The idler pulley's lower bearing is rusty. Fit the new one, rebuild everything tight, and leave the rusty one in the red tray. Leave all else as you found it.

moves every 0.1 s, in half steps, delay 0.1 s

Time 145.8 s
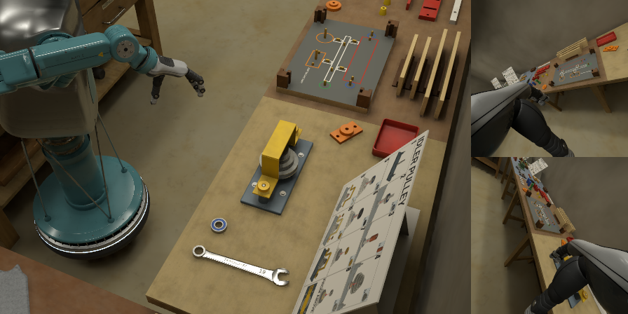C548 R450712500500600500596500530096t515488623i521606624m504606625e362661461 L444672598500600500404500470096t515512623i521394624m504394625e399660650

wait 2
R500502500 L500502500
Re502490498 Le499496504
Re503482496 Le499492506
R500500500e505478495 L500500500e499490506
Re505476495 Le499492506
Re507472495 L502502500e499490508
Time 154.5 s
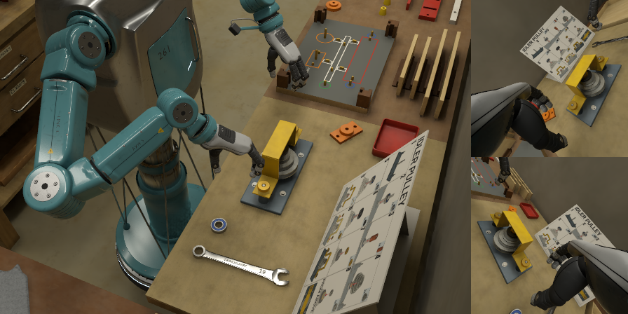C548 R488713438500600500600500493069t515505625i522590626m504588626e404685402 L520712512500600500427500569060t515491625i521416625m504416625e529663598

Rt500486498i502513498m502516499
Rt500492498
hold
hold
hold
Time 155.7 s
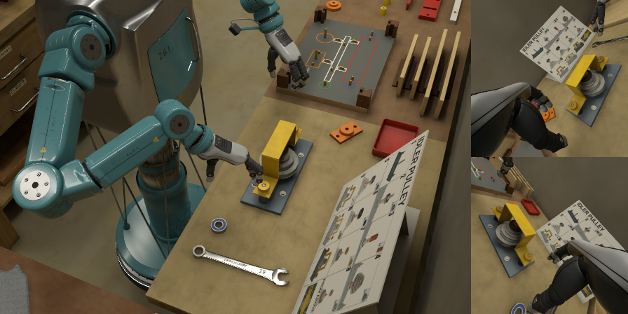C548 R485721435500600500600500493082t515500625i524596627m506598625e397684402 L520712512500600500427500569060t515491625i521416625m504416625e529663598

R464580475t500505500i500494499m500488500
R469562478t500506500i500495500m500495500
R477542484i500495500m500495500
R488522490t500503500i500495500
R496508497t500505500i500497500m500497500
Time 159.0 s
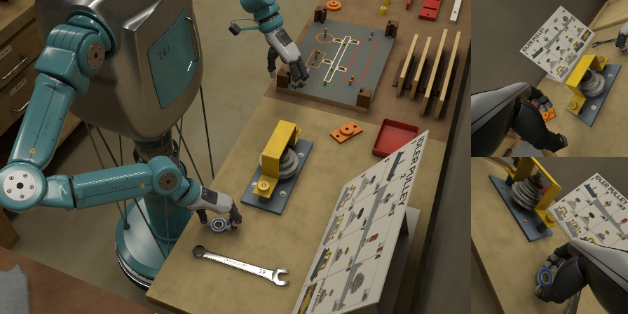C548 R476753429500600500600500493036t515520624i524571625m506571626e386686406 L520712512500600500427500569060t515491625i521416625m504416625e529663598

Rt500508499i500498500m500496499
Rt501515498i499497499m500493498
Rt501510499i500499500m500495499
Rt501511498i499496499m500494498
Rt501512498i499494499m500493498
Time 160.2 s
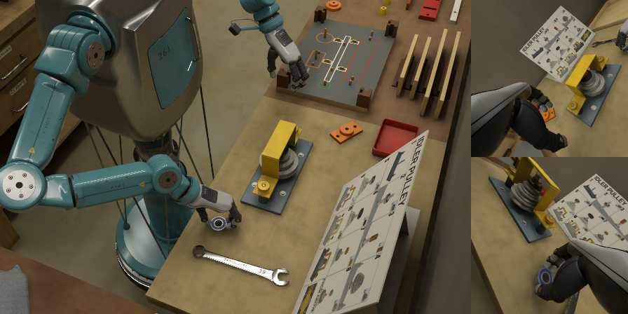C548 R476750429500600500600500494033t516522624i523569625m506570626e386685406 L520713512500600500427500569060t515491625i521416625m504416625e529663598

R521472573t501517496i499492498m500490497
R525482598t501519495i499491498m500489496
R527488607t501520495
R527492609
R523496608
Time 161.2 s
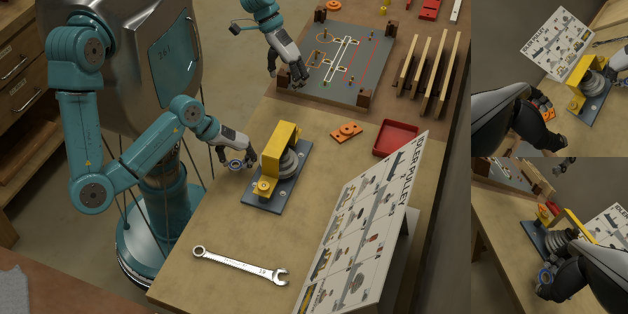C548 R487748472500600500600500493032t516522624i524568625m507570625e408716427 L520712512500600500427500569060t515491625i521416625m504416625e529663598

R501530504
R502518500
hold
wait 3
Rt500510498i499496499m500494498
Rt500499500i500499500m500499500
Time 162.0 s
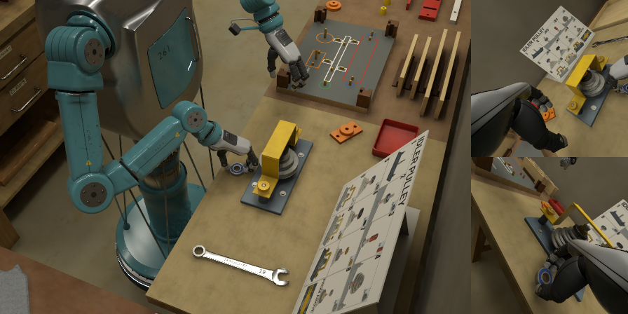C548 R487753473500600500600500493032t516522624i524568625m507570625e407718429 L520712512500600500427500569060t515491625i521416625m504416625e529663598

Ri500501500m500501500
Rt500499500i500502500m500502500
Rt500499500i500503500m500502500
Rt500498500i500503500m500503500
Rt500494500i500507500m500506500
Rt500495500
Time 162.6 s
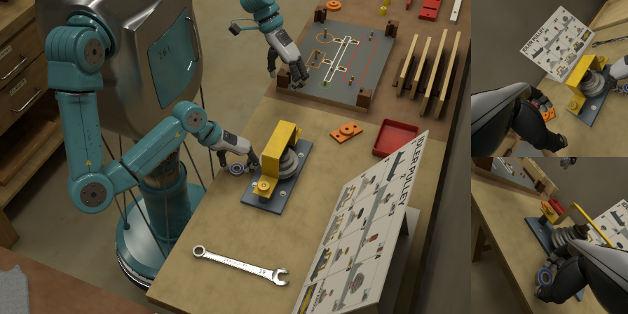C548 R487753473500600500600500493039t515519624i524572625m507573626e407718429 L520712512500600500427500569060t515491625i521416625m504416625e529663598

Rt500498500
Ri500502500m500503500
R500488498
R498470498
R499450492500494500500
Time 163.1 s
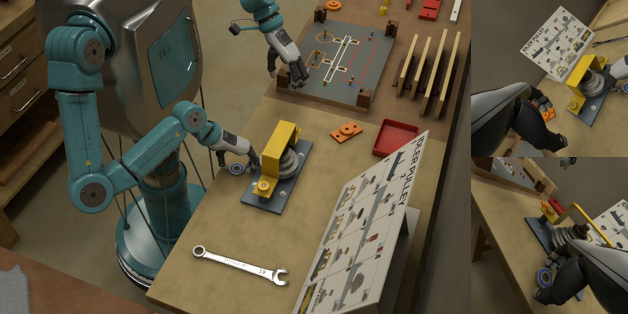C548 R487752473500600500600500493048t515515624i524578625m507578626e407717429 L520712512500600500427500569060t515491625i521416625m504416625e529663598

R500436478500482500500
R501428460500468500500m500499500
R504424444500456500500
R505440428500450502500
R506468410500450502500
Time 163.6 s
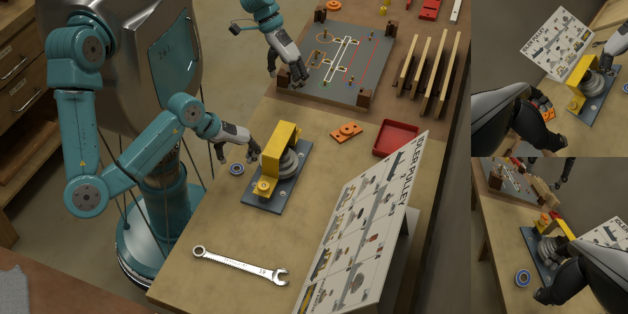C548 R488735465500600500599500515048t515515624i524578625m507579626e409707417 L520712512500600500427500569060t515491625i521416625m504416625e529663598

R506492397502450500500
R503500391502452500500
R503504391502454500500
R505508395500452500500
R504510397500452500500
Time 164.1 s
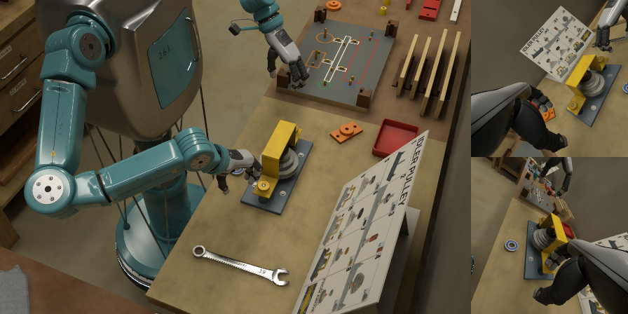C548 R489732439499600500583501556048t515515624i524578625m507578626e402687403 L520712512500600500427500569060t515491625i521416625m504416625e529663598

R505510395500452500500
R505510395500452500500
R508510400500452500500
R508510410500456500500
R507510426498462500500
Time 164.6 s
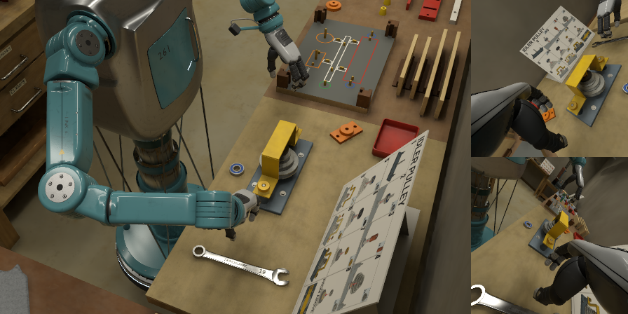C548 R490734411500600501551499586048t515515624i524578625m507578626e412687403 L520712512500600500427500569060t515491625i521416625m504416625e529663598

R503508452498474502500
R500504480
hold
R500500500
R500500498498500500500
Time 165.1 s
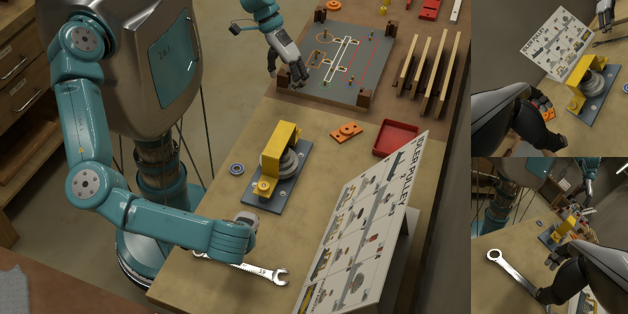C548 R491735400500600501534499594048t515515624i524578625m507578626e423686404 L520712512500600500427500569060t515491625i521416625m504416625e529663598

hold
R500502500
Rt500499500i500502500
Rt500493501i498508502m499490495
Rt500484501i495518501m498474480
Rt500477499i494522498m499469461
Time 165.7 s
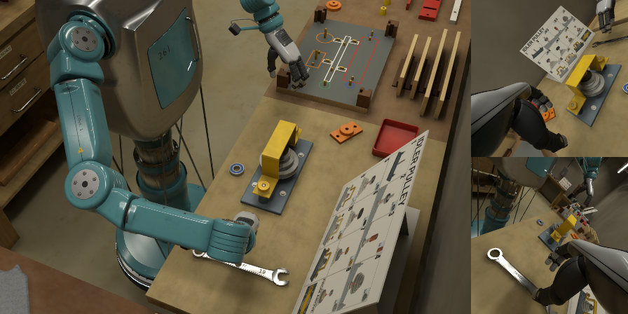C548 R491735400500600500534500594052t515511625i523584627m506571622e423686404 L520712512500600500427500569060t515491625i521416625m504416625e529663598

Rt500480498i493518497m501479458
Rm501492472
Rm501499489
Rm500499496
hold
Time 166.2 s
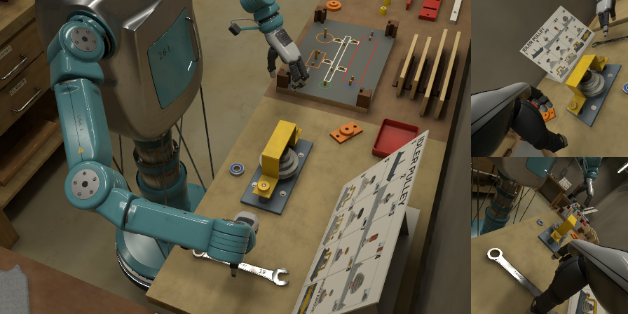C548 R491735400500600500534500594072t515488623i515606624m506544575e423686404 L520712512500600500427500569060t515491625i521416625m504416625e529663598

hold
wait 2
R502512502t500510501i500489502
R502526502t500515501i500483500
R502532502t500514499i500484497
R502526502t500511493i500488489
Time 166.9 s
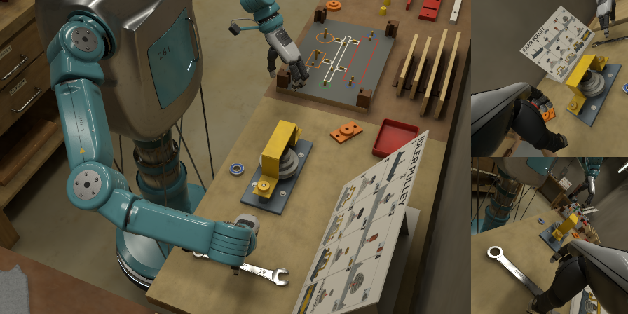C548 R492739400500600500534500594053t515500624i515591625m506543575e423687405 L520712512500600500427500569060t515491625i521416625m504416625e529663598

R500516500t500512486i501489484
R500506500t500510485i501490487
Rt500509489i501490494
Rt501507495i501497499
Rt501503498i501496500
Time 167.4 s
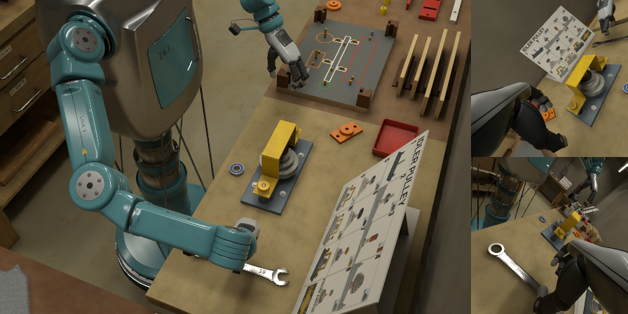C548 R492742400500600500534500594027t516517608i516573608m506543575e424688405 L520712512500600500427500569060t515491625i521416625m504416625e529663598

Rt501505499
hold
hold
R498520502t500500499i500496499m500500499
R496540501t500501500i500500499
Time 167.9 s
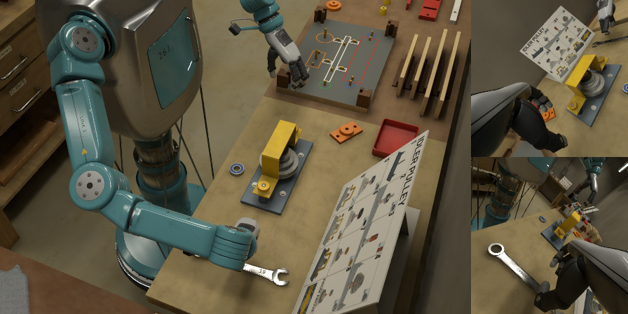C548 R492742400500600500534500594020t517522606i517571608m506543575e424688405 L520712512500600500427500569060t515491625i521416625m504416625e529663598

R496554501500502500500t500502500i500497499m500500499
R496556497t500501500i500502500m500500501
R498550498m500500501
R500536500t500499500
R500520500
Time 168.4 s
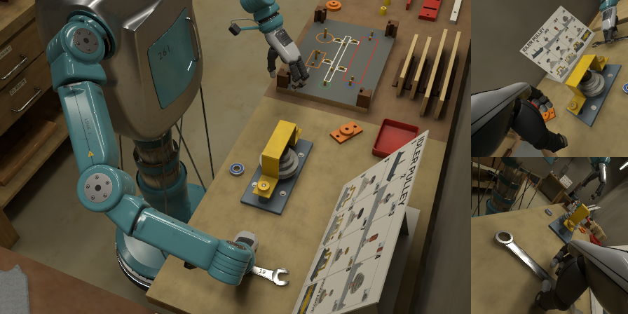C548 R491755400500600500535499594019t517524606i517571607m506543575e426692408 L520712512500600500427500569060t515491625i521416625m504416625e529663598

hold
hold
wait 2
R500502500
R500504500
R502506502
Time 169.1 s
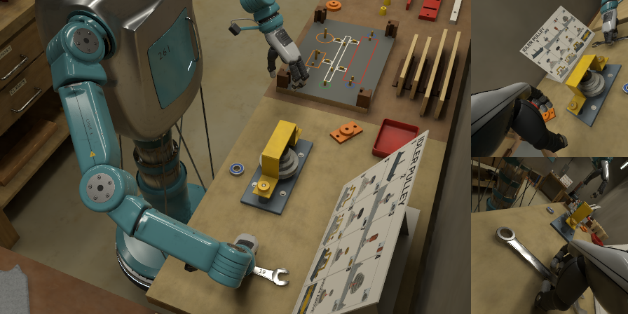C548 R491757400500600500535500594019t517523606i517571607m506543575e426693409 L520712512500600500427500569060t515491625i521416625m504416625e529663598

R502506502
R502506500
R500506498
R500508498
R500500500
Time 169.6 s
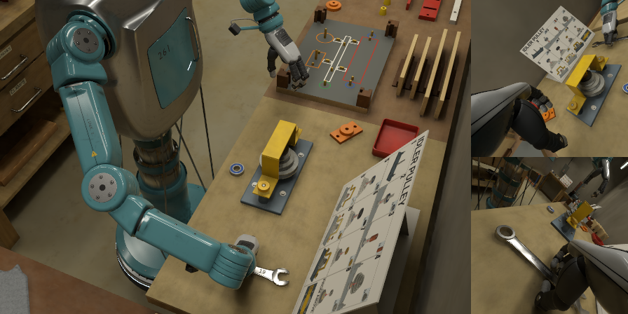C548 R491758401500600500535500594019t517523606i517571607m506543575e427694410 L520712512500600500427500569060t515491625i521416625m504416625e529663598

Rt500500501i499500501
hold
Ri499500501
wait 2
Rt500503500i500497501
R500502500t501505500i501495501
Ri501495500
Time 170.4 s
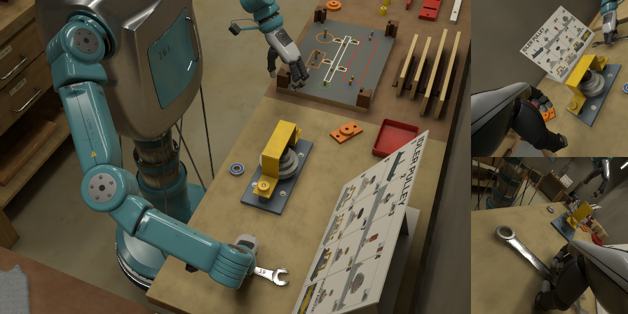C548 R491758401500600500535500594018t517524607i517570608m506543575e427694409 L520712512500600500427500569060t515491625i521416625m504416625e529663598

Ri501495500
Rt500502500i500495500
Ri500495500
Rt500503500i500495500
Rt500498500i501495500
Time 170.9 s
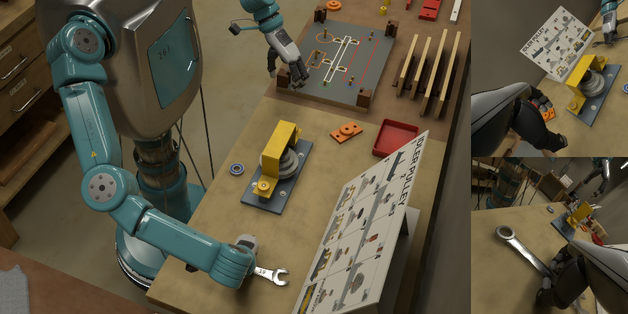C548 R491758401500600500535500594010t517529607i518562608m506543575e427694409 L520712512500600500427500569060t515491625i521416625m504416625e529663598

Rt500500499i500499499
Rt500503498i500498498m500500498
Rt501507497i501496497m500500497
Rm500500497
R500502500t500505498i501494498m500500497
